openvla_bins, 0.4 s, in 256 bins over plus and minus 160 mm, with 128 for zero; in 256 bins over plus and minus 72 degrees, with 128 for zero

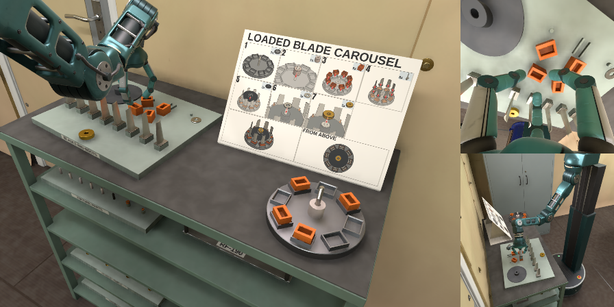R -273 -166 959, -4 80 59, 79 39 -47, 46, tips 0 -31 152, 27 16 152, -28 16 152. Base. Camera 523, 4 -80 -59

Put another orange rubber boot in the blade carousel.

127 134 132 128 129 128 79 128 128 128 128 128 128 128 128 128 128 128 128
